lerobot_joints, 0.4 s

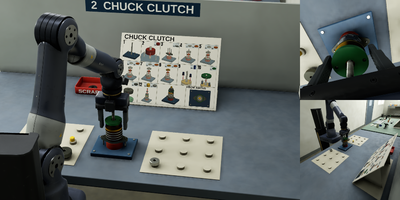R joints 25 25 98 0 56 -18, 418 -164 101, 0 0 -100, -12 -99 0, 74. Torso joints 491. Base. Camera -1091 -385 1012, 88 5 -47, 6 -100 0
{"j1.pos": 24.6, "j2.pos": 25.4, "j3.pos": 98.0, "j4.pos": 0.1, "j5.pos": 56.5, "j6.pos": -17.8, "grip.pos": 68, "t1.pos": 490.6, "forward.pos": 0.0, "left.pos": 0.0, "turn_left.pos": 0.0}

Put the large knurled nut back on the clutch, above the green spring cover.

{"j1.pos": 24.6, "j2.pos": 19.4, "j3.pos": 92.5, "j4.pos": 0.1, "j5.pos": 68.1, "j6.pos": -17.8, "grip.pos": 68, "t1.pos": 490.6, "forward.pos": 0.0, "left.pos": -0.1, "turn_left.pos": 0.0}
